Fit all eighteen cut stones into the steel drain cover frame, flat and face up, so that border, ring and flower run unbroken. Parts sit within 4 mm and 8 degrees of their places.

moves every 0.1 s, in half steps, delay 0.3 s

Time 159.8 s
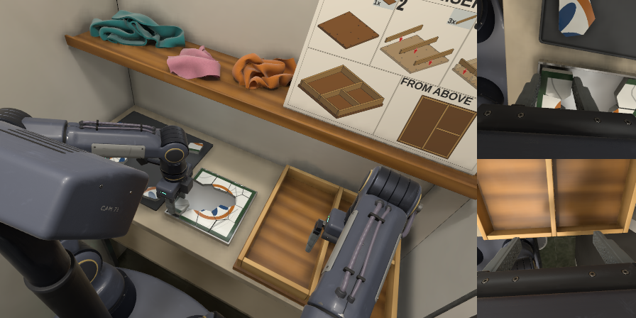C545 R569642317500600500591500458110e526604254 L476676370500600500537500593048e401603352

L497502500
L498502499502500501500
hold
L498500499
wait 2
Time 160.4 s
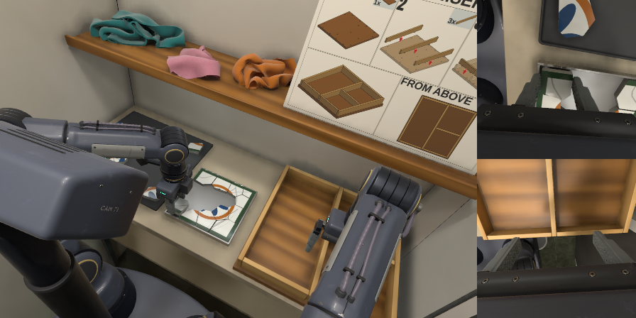C545 R568642317500600500591500458110e526604254 L476676370499600500537500593048e401603352

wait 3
L500500497
L498502499
L498504499
L500504500
L500504500
L498504499
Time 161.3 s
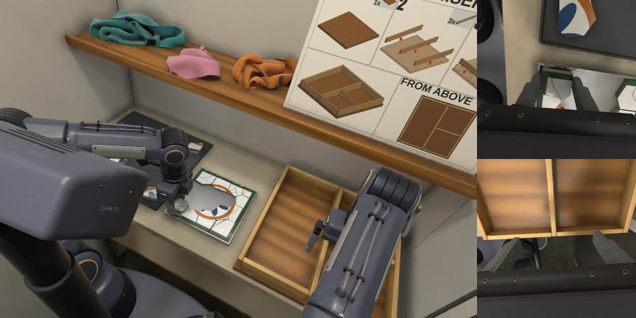C545 R569642317500600500591500458110e526604254 L476677370499600500537500593048e401603352

L498504499
L498504499
hold
hold
